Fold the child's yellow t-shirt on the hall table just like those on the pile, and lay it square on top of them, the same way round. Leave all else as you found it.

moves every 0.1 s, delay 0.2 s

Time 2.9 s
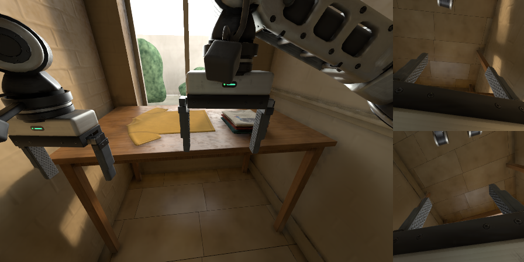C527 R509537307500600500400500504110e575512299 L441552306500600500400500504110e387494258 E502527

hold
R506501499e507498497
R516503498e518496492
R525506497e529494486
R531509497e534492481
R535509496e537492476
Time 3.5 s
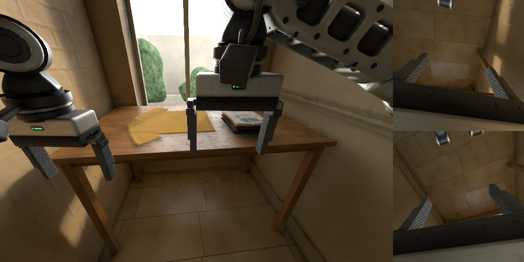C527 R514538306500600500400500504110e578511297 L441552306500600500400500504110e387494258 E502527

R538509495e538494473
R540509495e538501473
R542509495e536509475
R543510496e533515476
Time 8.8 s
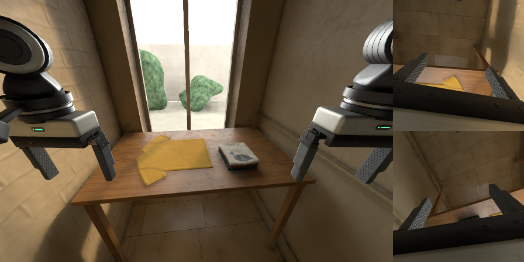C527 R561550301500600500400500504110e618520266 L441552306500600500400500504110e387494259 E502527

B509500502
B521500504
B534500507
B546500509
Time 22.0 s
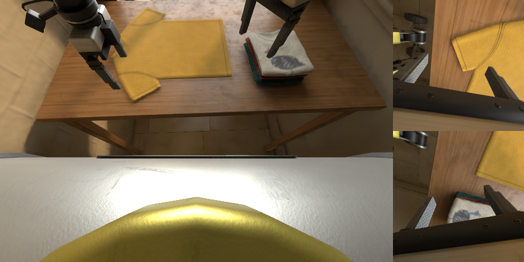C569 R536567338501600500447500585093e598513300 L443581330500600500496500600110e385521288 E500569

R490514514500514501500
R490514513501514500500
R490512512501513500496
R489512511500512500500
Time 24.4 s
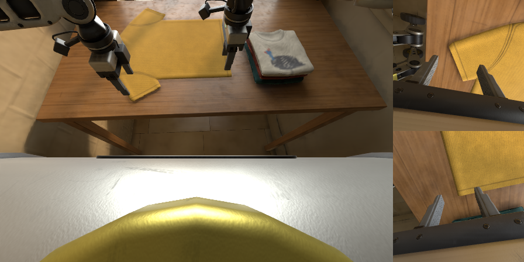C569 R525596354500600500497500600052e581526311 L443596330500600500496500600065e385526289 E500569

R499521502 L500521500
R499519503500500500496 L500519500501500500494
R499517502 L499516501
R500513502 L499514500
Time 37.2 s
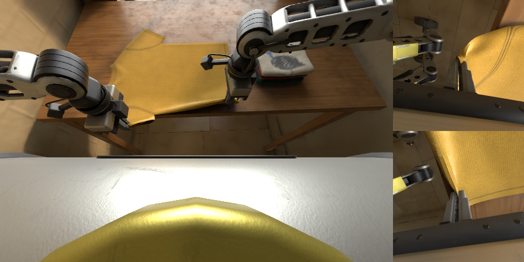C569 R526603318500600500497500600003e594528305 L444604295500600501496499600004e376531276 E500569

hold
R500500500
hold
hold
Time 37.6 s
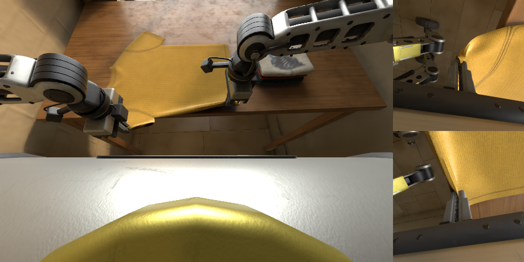C569 R526604317500600500497500600003e594529304 L444604293500600500496500600004e376531275 E500569

hold
R501498501 L500493503
R501496503e500495501 L500487505
R500495505e498494501 L500482507e500494500
R500495506 L499481510e500490501
R500496507 L499480513
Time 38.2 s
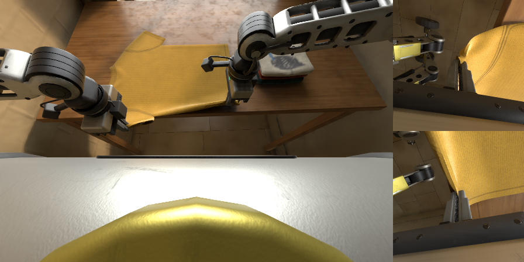C569 R526603317500600500497500600003e594528304 L444601294500600500496500600004e376530275 E500569

R499495508 L499480516
R499496509 L499480518
R500495510 L498479521
R501495510 L499481523
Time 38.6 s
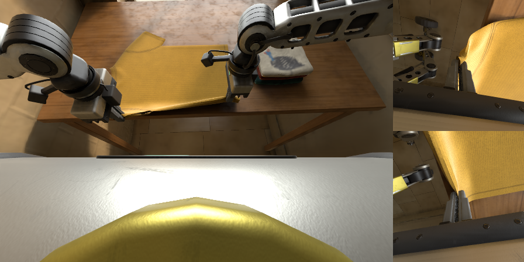C569 R526602320500600500497500600003e593526305 L443593299500600500496500600004e376527276 E500569

R500496509499500500500 L499483526
R500496510496500499500 L499485528497500500500
R499496510494500499500 L499487529493500500500
R499498510492500500500 L500490529492500500500e513491519
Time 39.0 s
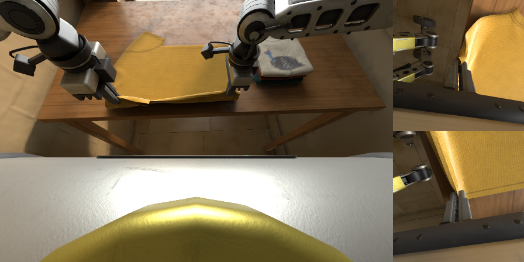C569 R526600324500600500497500600003e593526305 L443585309500600500496500600004e378524279 E500569

R500499509492500500500 L499493529493500500500
R500499509493500500500 L499495527493500500500
R500499508493500500500 L499498526493500499500
R500501507493500500500 L499500524494500499500
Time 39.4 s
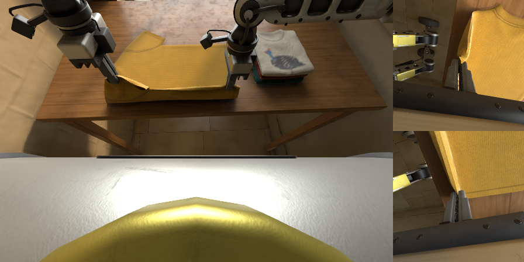C569 R526598328500599489497511599003e590526307 L443579322500599490496510599004e383520286 E500569

R499501506494500500500 L499502522494500500500
R499501505495500500500 L500503519495500500500
R500501504496500499500 L500503515496500500500
R500501502
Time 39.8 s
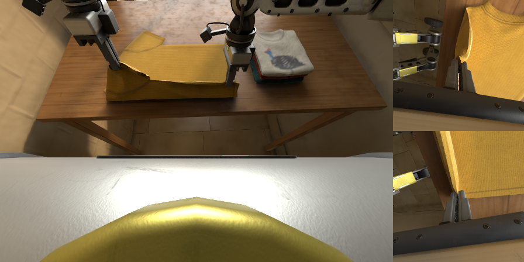C569 R525598332500598479497521598003e586527309 L442579332501598480496521598004e389520294 E500569

R499500501499500500500 L499501502
R500500500
hold
L500500500
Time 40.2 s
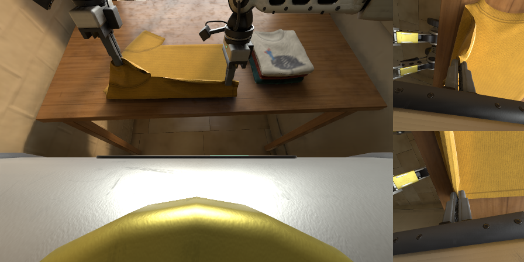C569 R525598333501597476497524597003e585528309 L442580336501597476496524597004e392521297 E500569

hold
hold
hold
hold
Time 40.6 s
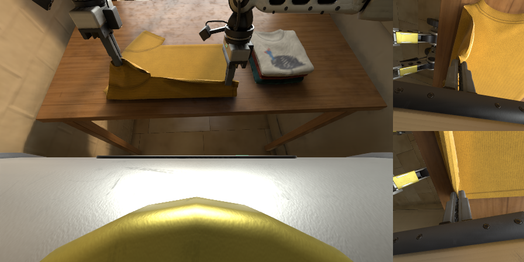C569 R525598333501597475497525597003e585528309 L442580336501597476496524597004e392521297 E500569

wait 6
R500500499 L500500499
R500500497 L501500497 B502500500
R501500495 L501500495 B504500501
R501500494 L500500494 B507500501
R500500492 L500500493499500500500 B508500502
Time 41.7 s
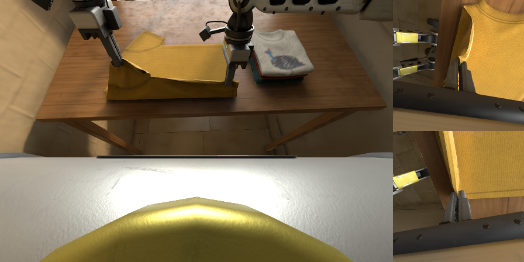C569 R525598332501597475497525597003e585528309 L442580335501597476496524597004e392521297 E500569

R500500490 L500500491 B510500502
R501500489 L501500489 B511500502
R501500488 L501500488 B512500502
R501500486 L502500488 B513500502
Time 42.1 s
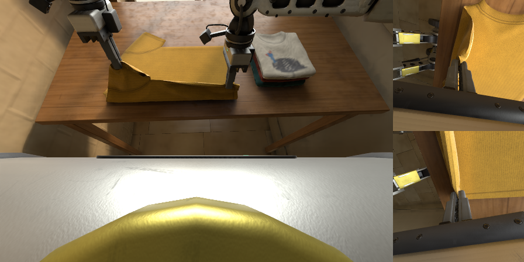C569 R525598329501597475497525597003e587528309 L442580332501597476496525597004e391521295 E500569

R501500485499501500500 L501500487500501500500 B514500502
R502500484 L501500486 B515500503
R502500483e506496497 L502500485e495496494 B516500503
R501500483 L502500484 B516500503
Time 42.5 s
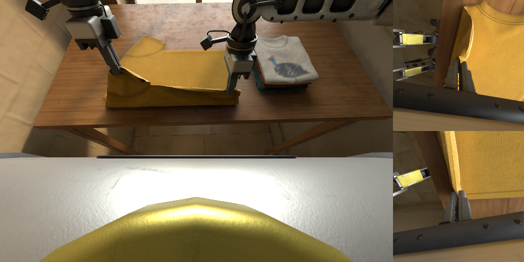C569 R526598323501597475497525597003e589528307 L443580327501597476497524597004e388522293 E500569

R502500483 L502500484 B516500503
R502500482500501500500 L501500484 B517500503
R502500482 L501500484500501500500 B517500503
R502500483 L502500485 B516500503
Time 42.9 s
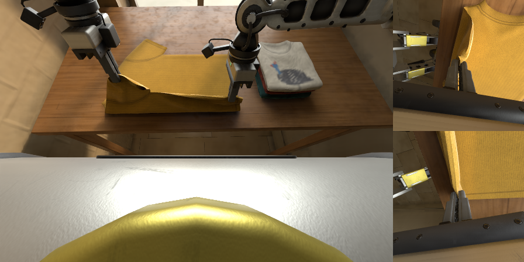C569 R527598316501597475498525597003e592527306 L444580320501597476497524597004e386521290 E500569

R501500484 L502500485 B516500503
R501500484 L502500485 B515500503
R502501485499501500500 L502500487499501500500 B514500502
R502500486 L502500488 B513500502
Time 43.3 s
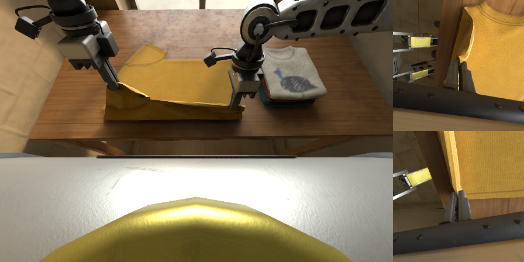C569 R527598309500597475499525597003e595527304 L444580314500597476498524597004e384521288 E500569

R501500487 L501500488 B512500502
R501500489 L501500490 B511500502
R501500490 L501500491500501500500 B510500502
R501500492500501500500 L501499493 B508500502
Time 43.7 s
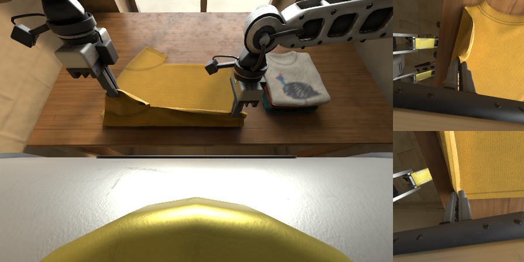C569 R528598302500597475499525597003e596527303 L445580308500597475499525597004e382522286 E500569

R501500493 L500500495 B506500501
R501500495 L501500496 B504500500
R500500497 L501500497 B503500500
R501500498 L501500499
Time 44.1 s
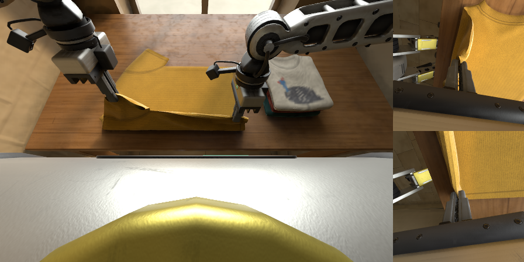C569 R528598299500597475500525597003e598527302 L445580305500597475500525597004e382522285 E500569

hold
hold
hold
hold
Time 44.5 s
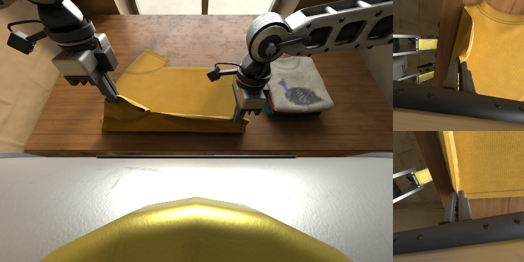C569 R529598298500597475500525597003e598527301 L446580304500597475500525597004e382522285 E500569

R500500500
L500500501
R500500502498500500500 L500502505497500500500
R500501504495500500500 L500504510495501500500
R499501505493500500500 L501505513493501500500
R499501506493500500500 L500506515492500500500
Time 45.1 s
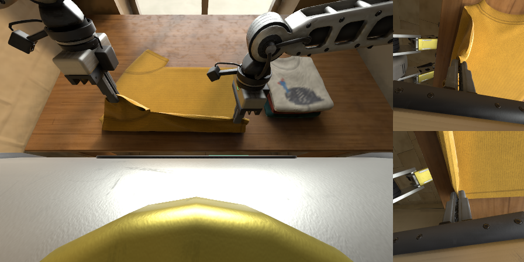C569 R529598298500597474500526597003e598528302 L446580305500597474500526597004e382522286 E500569

R500502506492500500500 L500509516491500500500
R500503507491500500500 L500510516491500500500
R500504507491500500500 L500512516491500500500
R500504508491500500500 L500514517492500500500
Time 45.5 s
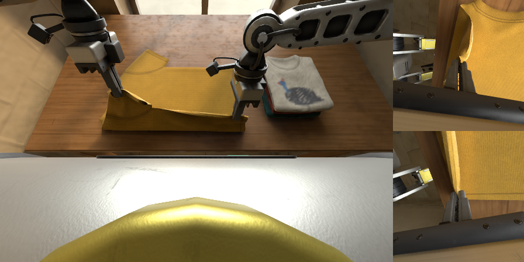C569 R529599301500593464500536593003e596529303 L446583311500593463500537593004e387524291 E500569

R501505508491500499500 L500516517491500500500
R500506507491500500500 L500518517491500500500
R500506506491500500500 L500519515492500500500
R500506505492500500500 L500519513493500500500
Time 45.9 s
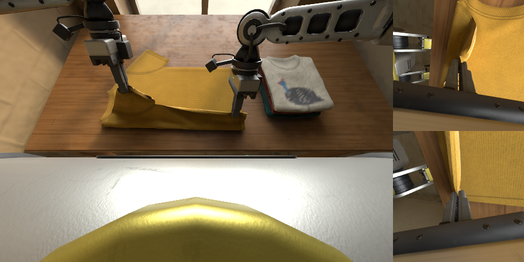C569 R529600304500587451501549587003e593532305 L446589319500587451501549587004e394528298 E500569

R500506505492500500500 L500518512493500500500
R500506504492500500500 L500518511493500500500e520510513
R500506504493500500500 L501517508494500500500
R501506504494500500500 L500516507495500500500
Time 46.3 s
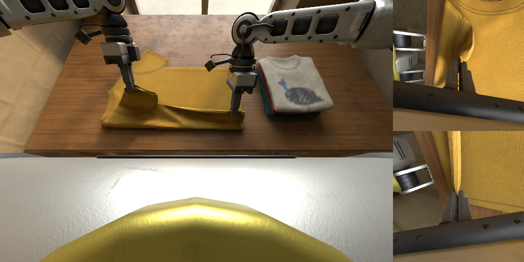C569 R529603306500580441500559580003e589536307 L446597325500580440501560580004e401534304 E500569

R501505503495500500500 L500514505495500500500
R500505502496500500500 L500512504496500501500
R500503500 L500507502
hold
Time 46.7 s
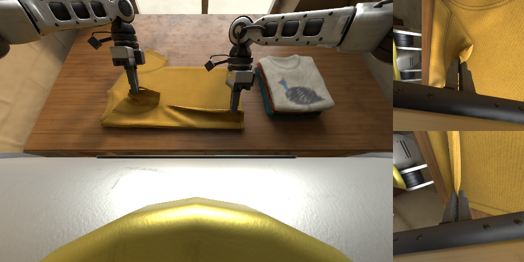C569 R529605308500575433500567575003e586539308 L446603328500575433501567575004e409537308 E500569

hold
hold
hold
hold
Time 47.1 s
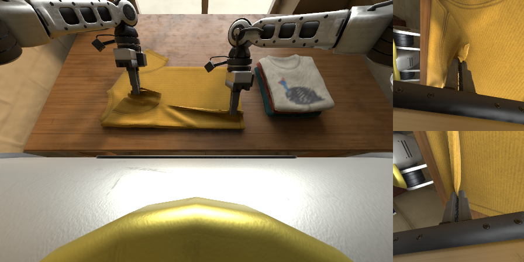C569 R529606308500573432500568573003e585540308 L446605328499574432500568574004e410539308 E500569

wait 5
L500499497
R500500499 L501499493
R500500498 L501499490
R500500498 L500500490
R500501498 L500500493499500499500
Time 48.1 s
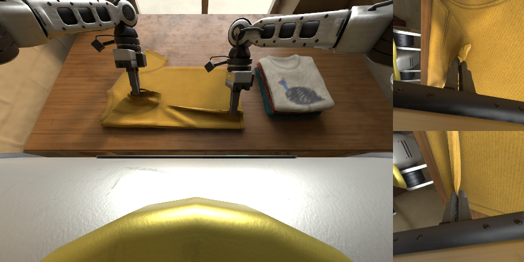C569 R529606308500573432500568573003e585540308 L446605327499574432500568574004e409539308 E500569

R499501498499500500514 L500500495499500500510
R499499498499500500511 L500499496
R500496498500500500510e501495500 L499498497500500500518
R500495498e501495500 L500497497
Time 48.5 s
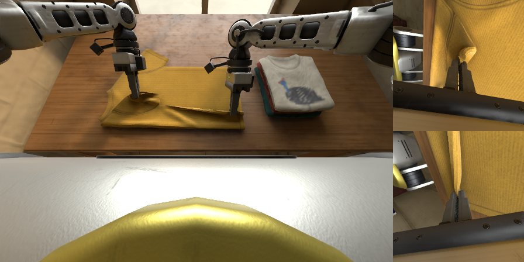C569 R529606307500573432500568573014e586540308 L446605323500573432500568573006e407539306 E500569

R500496498500500500508e501496500 L500496497500500500508
R500498498 L500496499
R500497501500500500504 L499496502500500500504
R500497504 L499497504
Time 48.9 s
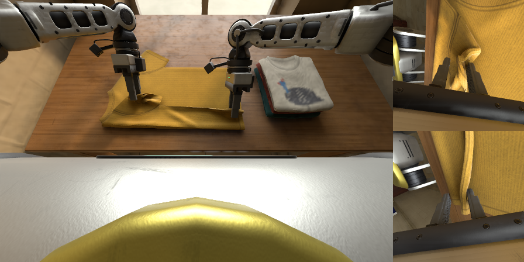C569 R529605306500573432500568573032e586539308 L446604322500573432500568573032e406538306 E500569

R500497507500500500505 L500498507500500500504
R500497511 L500497511
R500497515501500500503 L500496514501500500504
R500495518504500500500 L500495517504500500500
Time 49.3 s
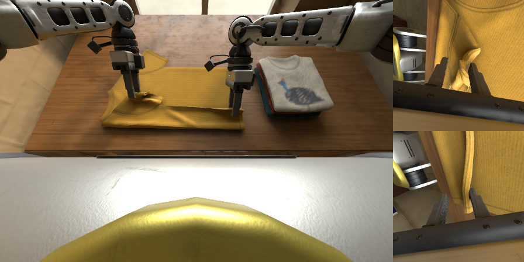C569 R529604307500573432500568573041e586539308 L446603324500573432500568573040e406538306 E500569

R500493520508500500504 L500493520508500500504
R501490522511500500500 L501491522510500500500
R501488524512500500503 L501490524512500500503
R500487527512500500500 L501487526513500500500e500485501
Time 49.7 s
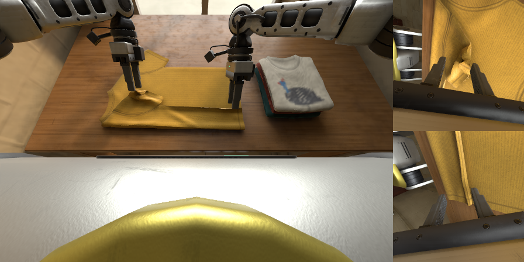C569 R529602315500577436500564577048e584537309 L446600331500577436500564577048e409536308 E500569

R499487526512500500500 L500486525512500500500e502485503
R500491516 L500490516507500500500
hold
hold
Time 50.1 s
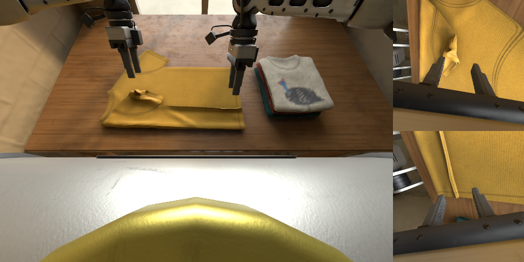C569 R529596326500587450500550587051e584531310 L446595341500587451500549587051e410531309 E500569

R500500500501500500500
hold
R500500500
R500500499500500500496 L500500499501500500496
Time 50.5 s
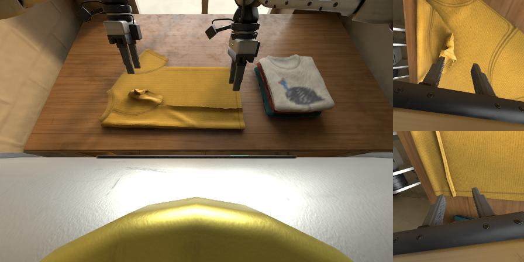C569 R529595327500588452500548588051e584530310 L446594343500588452500548588051e410530309 E500569

R500500494501500500500 L500500493
R500500488502500500494 L500500487503500500494
R499500484504500500500 L499500482504500500500
R499501483506500500492e512491495 L499500480506500500492
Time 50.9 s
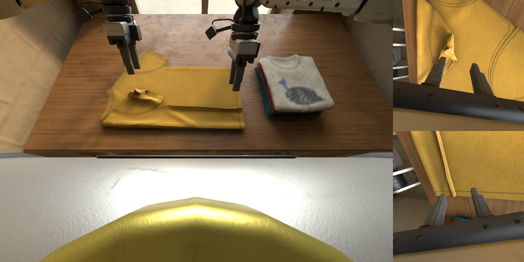C569 R529595326500588453500547588047e585530309 L446594342500588453500547588047e408529308 E500569

R500501481507500500500e513491493 L499501477507500500500
R500500479508500500491 L499501475508500500491
R499501479509500500500 L500501475508500500500
R499503480510500500488 L501501476509500500490
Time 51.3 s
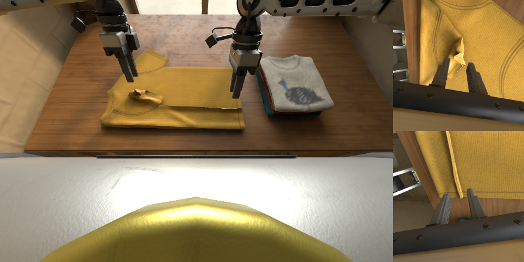C569 R529595319500592461500539592032e590527307 L446594333500592461500539592033e399528302 E500569

R499507480512500500500 L501504476511500500500
R499510481513500500496 L500509476512500499494
R498513485513500500500 L499514480512500499500
R498514490512500500500 L500517485511500500500
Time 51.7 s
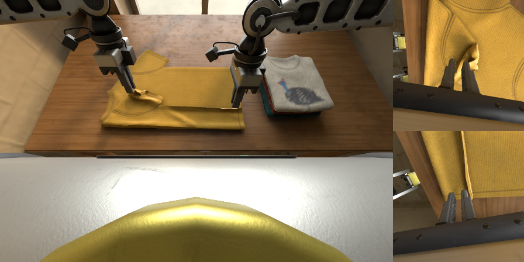C569 R528597310500597475500525597011e595526303 L446595323499597475500525597014e390527294 E500569

R499514495510500500500 L501517492510500500500
R500515499508500500500 L501517498509500500500
R500515500506500500500 L500517501507500500500
R500514502504500500500 L500515503505500500504e500503500
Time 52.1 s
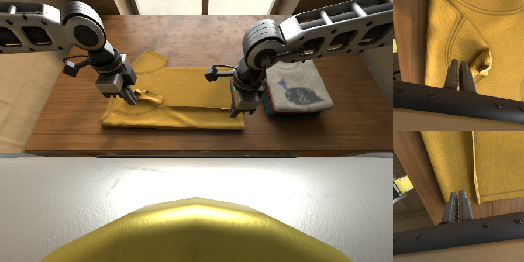C569 R528603305500600493500507600005e596527303 L446602316500600492501508600005e384529288 E500569

R500509506 L499510509503500500504e502499503
R500505510501500500500 L499504516e505500506
R500502512 L499501519e506501507
R500501512 L499500519e506501507
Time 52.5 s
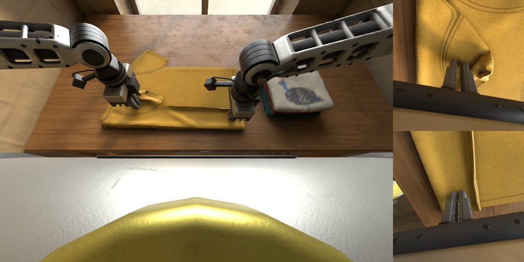C569 R528608306500600499500501600005e596530303 L446608318500600500501500600009e384531288 E500569

R500500512500500500497 L499499519e506500507
R500499512 L499499519500500500503e506499507
R500499512500500500507 L499500519501500500503
R500500512 L500501519501500500496
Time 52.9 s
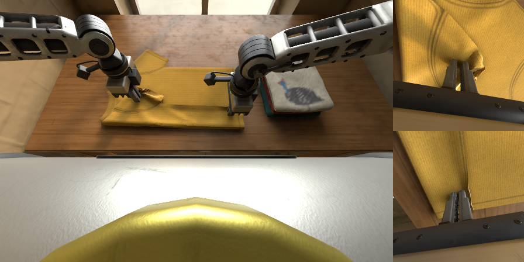C569 R528609311500600500500500600000e595530304 L446608326500600500500500600009e387531291 E500569

R500501512 L500501519
R500501511500500500497 L500500519
R500500511 L499500519
R500500511500500500507 L499500518
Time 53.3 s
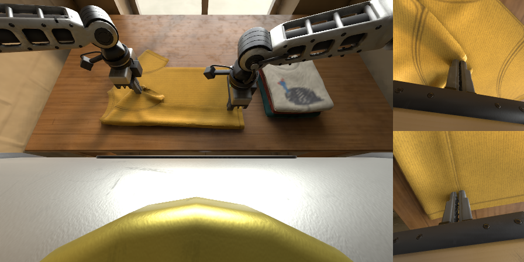C569 R528609316500600500500500600004e594530304 L446609334500600500501500600002e390531294 E500569

R500500512 L499500519
R500500511 L500500519
R500500511 L499501519
R499500511 L499501517
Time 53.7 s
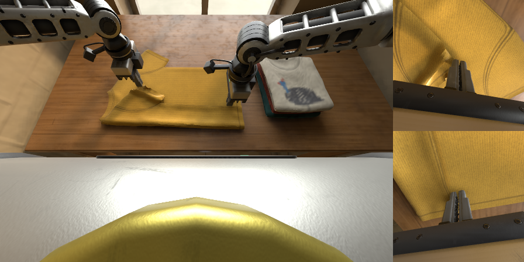C569 R528609321500600500500500600004e593530305 L445609342500600500501500600002e393532297 E500569

R499500507 L499500511
hold
hold
hold
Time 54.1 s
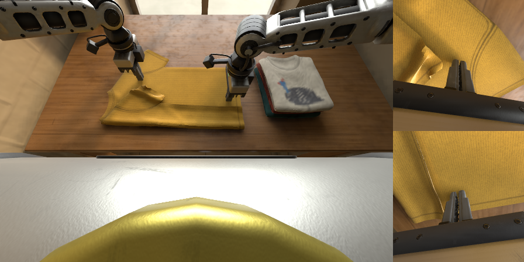C569 R528609325500600500501500600004e592530305 L445609349500600500501500600002e396533300 E500569

R501496506500500500504 L500495505500500500506
R501491511500500500508 L501490511500500500510
R500487516 L502487516e509491508
R500487519500500500506e496491501 L502487518500500500507e511492508
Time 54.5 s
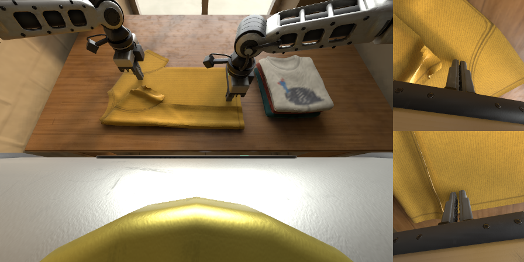C569 R528609326501600500500500600006e592530305 L445608350500600500501500600006e396533300 E500569

R501489521 L503488521
R500490523500500500506 L504490523500500500506
R500493525 L504493524
R500494526501500500505 L504494525501500500506
